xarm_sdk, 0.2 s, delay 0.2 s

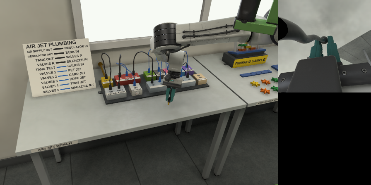R 705 -94 56, -4 28 -96, -99 -15 -1, 15. Base. Camera 419 825 755, 37 -73 -57, -88 -47 2
arm.set_servo_cartesian([704.7, -93.7, 55.8, -179.7, 16.6, -81.2])
arm.set_gripper_position(135)
base.move(0.0, 0.0, 0.0)

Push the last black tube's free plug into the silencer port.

arm.set_servo_cartesian([692.1, -174.3, 95.2, -179.5, 2.4, -55.5])
arm.set_gripper_position(0)
